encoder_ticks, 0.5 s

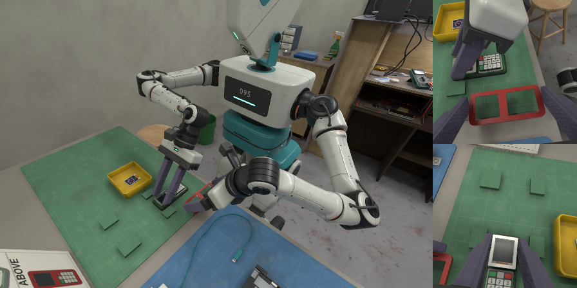R joints 92 12 -89 100 56 -86 -96, 540 23 31, 59 5 -81, 8 -100 0, 40. L joints 52 44 -36 107 -86 88 -35, 454 112 41, 5 -64 -77, -100 -7 0, 113. Torso joints 204. Base. Camera 726 409 538, -58 -54 -61, -70 71 4
3095,2188,1030,3185,2689,1065,955,40,2641,2553,1635,3268,1074,3044,1652,113,204,0,0,2048

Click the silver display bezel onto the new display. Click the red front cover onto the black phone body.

3086,2188,1023,3184,2679,1071,959,1,2641,2553,1634,3266,1075,3044,1651,103,204,0,0,2048
